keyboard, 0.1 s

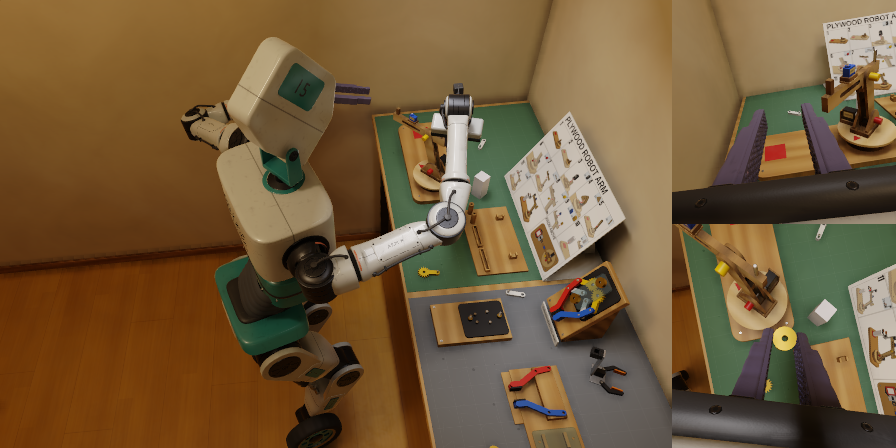R 283 1138 1191, 12 91 40, 96 -1 -27, 25. L 39 1167 1482, 98 17 3, 3 0 -100, 40. Base. Camera 1407, -4 77 63, 100 5 0

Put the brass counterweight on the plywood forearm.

R> a6 r6 w24 i1 x24
